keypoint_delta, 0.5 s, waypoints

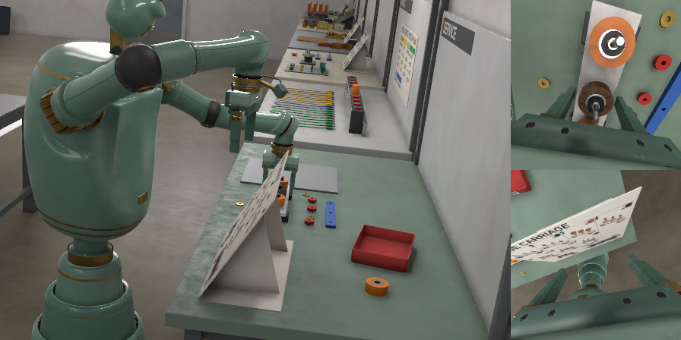R 7 419 1571, 0 100 0, -26 0 -97, 110. L 136 711 2108, 0 100 0, 100 0 -10, 72. Base. Camera 769, 3 30 96, 100 -9 0

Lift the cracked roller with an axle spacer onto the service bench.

R500500500 L500491500470501502530501496 B500500500
